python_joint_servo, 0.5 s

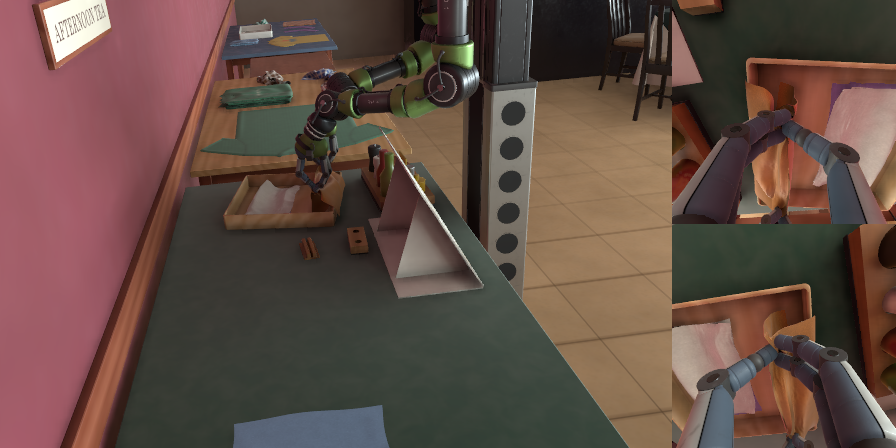R joints -16 -24 103 -25 -46 -139, 348 -181 97, -1 0 -100, -97 23 1, 0, tips 0 -16 143, 12 -2 143, -12 -5 144. L joints -40 -8 90 -22 -49 -143, 391 -3 98, -2 0 -100, 97 -23 -2, 0, tips 0 6 143, 12 -1 146, -12 -5 143. Torso joints 840. Base. Camera 460 1632 743, -7 -90 -42, -99 10 -7
right.servo_j([-0.272, -0.423, 1.799, -0.444, -0.804, -2.420])
right.gripper.move(0.000)
right.move_thumb(0.000, -0.016, 0.143)
right.move_index(0.012, -0.002, 0.143)
right.move_middle(-0.012, -0.005, 0.144)
left.servo_j([-0.703, -0.136, 1.572, -0.388, -0.848, -2.500])
left.gripper.move(0.000)
left.move_thumb(0.000, 0.006, 0.143)
left.move_index(0.012, -0.001, 0.146)
left.move_middle(-0.012, -0.005, 0.143)
torso.move(0.840)
base.move(0.000, 0.000, 0.000)

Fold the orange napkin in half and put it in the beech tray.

right.servo_j([-0.211, -0.321, 1.643, -0.428, -0.729, -2.464])
right.move_thumb(0.000, -0.005, 0.138)
right.move_index(0.012, -0.007, 0.140)
right.move_middle(-0.012, -0.014, 0.139)
left.servo_j([-0.655, -0.034, 1.383, -0.390, -0.747, -2.513])
left.move_thumb(0.000, -0.006, 0.137)
left.move_index(0.012, 0.014, 0.138)
left.move_middle(-0.012, -0.001, 0.141)
